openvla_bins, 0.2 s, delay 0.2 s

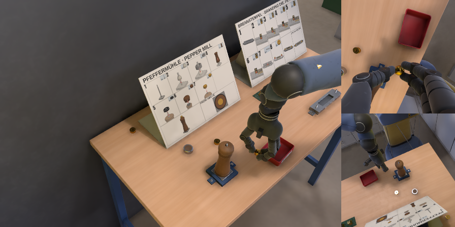R 300 130 1145, 1 69 73, 83 40 -39, 11, tips 0 -18 176, 15 17 177, -15 15 177. Base. Camera 1034, -1 -68 -73

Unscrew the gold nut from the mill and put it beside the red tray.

129 144 146 128 155 156 0 128 128 128 128 129 128 128 128 128 128 128 128
